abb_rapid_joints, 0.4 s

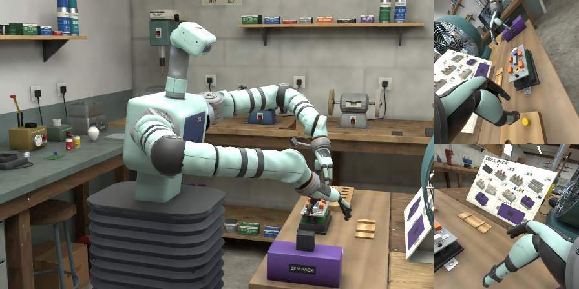R joints 64 77 -60 100 -95 42 -159, 558 -234 98, -9 50 -86, 99 17 0, 81, tips 13 -10 103, 18 89 104, 3 90 105. L joints 91 66 -87 109 100 -44 18, 503 112 84, 0 0 -100, -54 84 0, 16, tips 13 -19 104, 13 -60 105, 5 -37 62. Torso joints 231. Base. Camera 727 -1658 542, -31 93 -18, 95 31 0
T_ROB_R: MoveAbsJ [63.8,77.3,-59.7,99.6,-94.7,42.4,-158.8], vmax, fine, tool0;
T_ROB_R: g_MoveTo 80.6;
T_ROB_R: Set_thumb [12.6,-10.3,103.3];
T_ROB_R: Set_index [17.8,89.0,104.3];
T_ROB_R: Set_middle [3.4,89.5,105.3];
T_ROB_L: MoveAbsJ [90.7,65.8,-86.6,109.2,100.0,-43.6,18.1], vmax, fine, tool0;
T_ROB_L: g_MoveTo 16.4;
T_ROB_L: Set_thumb [12.9,-19.4,104.2];
T_ROB_L: Set_index [12.9,-60.1,105.4];
T_ROB_L: Set_middle [5.4,-36.8,62.0];
Set_torso [231.5];
Set_base [0.0,0.0,0.0];

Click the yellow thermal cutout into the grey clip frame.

T_ROB_R: Set_thumb [12.6,-10.2,103.3];
T_ROB_L: MoveAbsJ [85.6,66.6,-86.8,107.9,98.3,-40.5,12.5], vmax, fine, tool0;
T_ROB_L: g_MoveTo 16.3;
T_ROB_L: Set_thumb [13.3,-18.7,104.2];
T_ROB_L: Set_index [12.8,-60.1,105.5];
T_ROB_L: Set_middle [5.3,-36.0,61.6];
